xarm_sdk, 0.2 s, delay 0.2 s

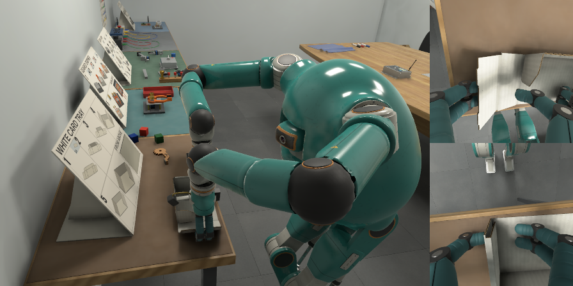R 401 -42 1, 0 3 -100, 4 100 3, 40, tips 0 -29 130, 12 28 131, -12 28 131. L 435 150 29, 0 -20 -98, -2 -98 20, 40, tips 0 29 129, 12 -28 131, -12 -28 131. Base. Camera 540 810 629, -18 -86 -47, -98 20 2
right.set_servo_cartesian([400.5, -41.8, 0.9, 178.2, 0.1, 177.6])
right.set_gripper_position(269)
right.move_thumb(0.0, -28.9, 129.7)
right.move_index(11.5, 28.0, 130.7)
right.move_middle(-11.5, 28.2, 130.7)
left.set_servo_cartesian([434.7, 150.1, 28.9, 168.3, -0.2, -1.0])
left.set_gripper_position(271)
left.move_thumb(0.0, 29.3, 129.5)
left.move_index(11.5, -28.0, 130.7)
left.move_middle(-11.5, -28.0, 131.0)
base.move(0.0, 0.0, 0.0)

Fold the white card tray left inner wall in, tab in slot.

right.set_servo_cartesian([400.5, -42.2, -10.6, 179.5, -0.4, 177.5])
right.set_gripper_position(342)
right.move_index(11.5, 38.1, 135.5)
right.move_middle(-11.5, 38.4, 136.4)
left.set_servo_cartesian([435.3, 149.1, 29.1, 168.2, 0.0, -1.0])
left.set_gripper_position(270)
left.move_thumb(0.0, 29.2, 129.5)
left.move_middle(-11.5, -28.0, 130.0)
